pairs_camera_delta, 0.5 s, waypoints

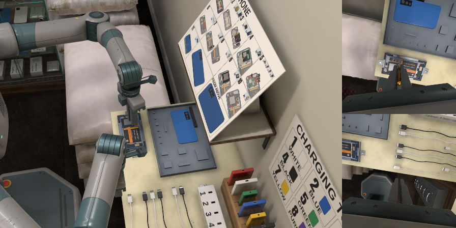R -171 249 1203, -5 61 79, 22 78 -59, 7. L -149 22 1449, -4 62 79, 53 68 -51, 10. Base. Camera 1219, 5 -62 -79

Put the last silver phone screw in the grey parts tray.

R: position x=+0 y=+1 z=+0 rotation rx=+0.1 ry=+0.0 rz=-0.1 grip=+2 | L: position x=+0 y=-3 z=-2 rotation rx=-1.6 ry=+20.2 rz=+26.0 grip=-10 | base forward=+0 left=+0 turn_left=+0.0
